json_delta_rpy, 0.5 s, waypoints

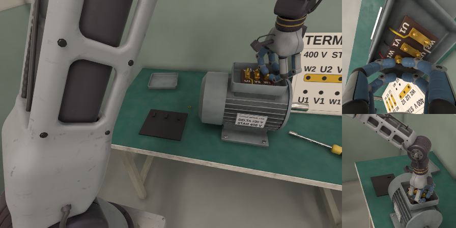R 816 -372 226, 15 -8 -99, 86 50 9, 11, tips 18 -14 130, 18 13 130, -18 13 131, -18 -14 131. Base. Camera 275 -214 535, 70 23 -68, 25 -96 -7

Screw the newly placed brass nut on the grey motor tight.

{"arm": {"position": {"x": -0.4, "y": 0.1, "z": 0.9}, "rotation": {"roll": 0.0, "pitch": 0.0, "yaw": -0.2}, "grip": 0.02, "thumb": {"thumb_x": 1.0, "thumb_y": 1.2, "thumb_z": 0.8}, "index": {"index_x": 0.0, "index_y": -6.3, "index_z": 0.5}, "middle": {"middle_x": 0.0, "middle_y": -9.0, "middle_z": 0.1}, "ring": {"ring_x": 0.0, "ring_y": 7.9, "ring_z": 0.1}}, "base": {"forward": -0.2, "left": 0.0, "turn_left": 0.0}}
